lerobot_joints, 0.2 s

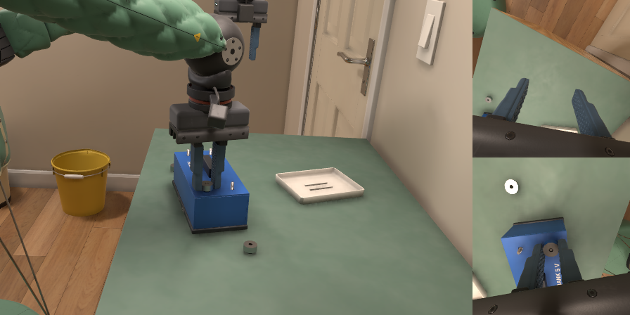R joints -22 127 21 118 118 -70 110, 637 -410 84, 0 0 -100, -96 -30 0, 20. L joints 112 30 -89 100 -69 98 -7, 716 19 203, -1 0 -100, 98 20 -1, 60. Torso joints 454. Camera 598 -1126 416, 11 92 -38, 99 -9 7
{"right_j1.pos": -22.0, "right_j2.pos": 126.7, "right_j3.pos": 20.8, "right_j4.pos": 118.2, "right_j5.pos": 118.0, "right_j6.pos": -69.8, "right_j7.pos": 109.9, "right_grip.pos": 18, "left_j1.pos": 111.9, "left_j2.pos": 29.9, "left_j3.pos": -89.2, "left_j4.pos": 100.4, "left_j5.pos": -69.3, "left_j6.pos": 97.7, "left_j7.pos": -6.5, "left_grip.pos": 55, "t1.pos": 454.4}

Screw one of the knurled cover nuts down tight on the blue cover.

{"right_j1.pos": -21.9, "right_j2.pos": 127.0, "right_j3.pos": 20.6, "right_j4.pos": 118.2, "right_j5.pos": 118.1, "right_j6.pos": -69.9, "right_j7.pos": 110.8, "right_grip.pos": 0, "left_j1.pos": 111.9, "left_j2.pos": 29.9, "left_j3.pos": -89.2, "left_j4.pos": 100.4, "left_j5.pos": -69.3, "left_j6.pos": 97.7, "left_j7.pos": -6.5, "left_grip.pos": 55, "t1.pos": 454.3}
